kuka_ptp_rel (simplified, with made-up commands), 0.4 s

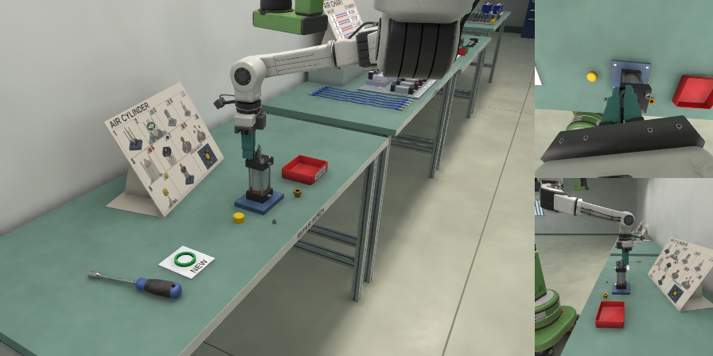R joints 53 78 -102 78 -99 76 -5, 849 -103 162, 0 0 -100, 53 -85 0, 9. Torso joints 570. Base. Camera -52 676 684, 65 -61 -45, -68 -73 1

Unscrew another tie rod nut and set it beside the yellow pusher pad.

PTP_REL {A1 -0.40, A2 1.49, A3 -1.88, A4 -0.18, A5 2.18, A6 -1.66, A7 -43.50}
GRIP(0.1)
